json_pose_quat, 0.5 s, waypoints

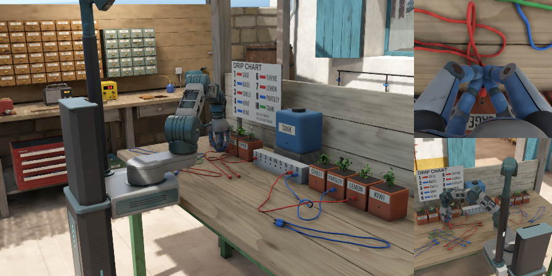R 590 364 892, 5 0 -100, 69 72 3, 5, tips 0 -11 158, 11 0 159, 0 13 160, -12 0 159. Base. Camera -435 -1427 1466, 45 86 -24, 88 -48 -3
{"arm": {"position": [0.590, 0.364, 0.892], "rotation": [0.024, 0.371, 0.928, 0.008], "gripper": 0.005, "thumb": [0.000, -0.011, 0.158], "index": [0.011, 0.000, 0.159], "middle": [0.000, 0.013, 0.160], "ring": [-0.012, 0.000, 0.159]}, "base": [0.000, 0.000, 0.000]}

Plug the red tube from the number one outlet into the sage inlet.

{"arm": {"position": [0.607, 0.361, 0.892], "rotation": [0.010, 0.357, 0.934, 0.004], "gripper": 0.000, "thumb": [0.000, -0.007, 0.156], "index": [0.001, 0.000, 0.155], "middle": [0.000, 0.003, 0.155], "ring": [-0.002, 0.000, 0.154]}}
